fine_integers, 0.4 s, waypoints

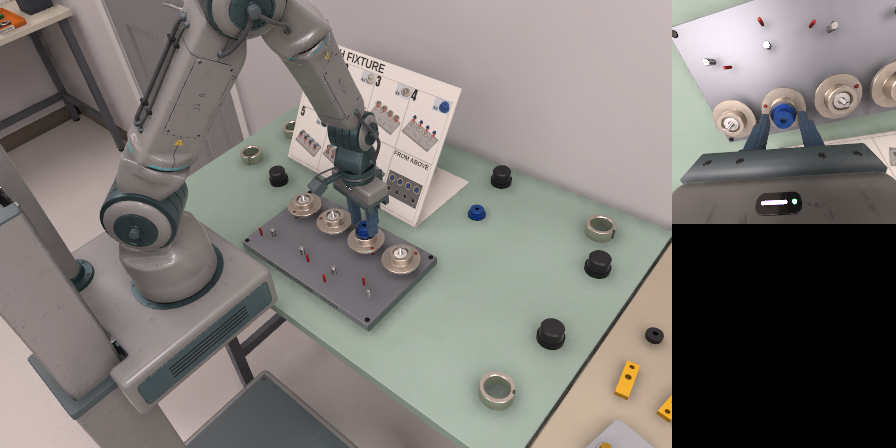R 396 -138 80, 0 0 -100, 14 99 0, 41. Base. Camera -169 -729 850, 47 56 -68, 68 -72 -12
39592,-13827,7971,2220,31330,-39,4070,0,0,0

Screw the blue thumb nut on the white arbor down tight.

39610,-13868,7934,2301,31364,-36,70,1,4,0
